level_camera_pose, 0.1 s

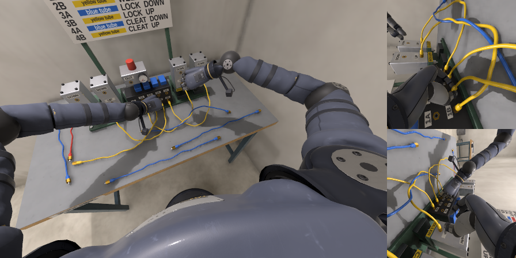R -26 413 493, -36 71 61, -86 1 -52, 13, tips 15 27 124, 15 66 125, 6 44 74, -10 40 66, -21 39 59. L -216 550 480, -31 74 60, -88 0 -47, 0, tips 15 -36 124, 16 -58 124, 7 -45 62, -10 -43 56, -22 -42 51. Base. Camera 602, 0 85 53, 100 0 0
R493603373464571561414501448013t500500500i500500500m500500500r500500500l500500500 L446637370469574560412500453000t500500500i500500500m500500500r500500500l500500500 B500500500

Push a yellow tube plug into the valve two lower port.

L445637371468574559412500453000t503481493i503517493r499500500l501501500
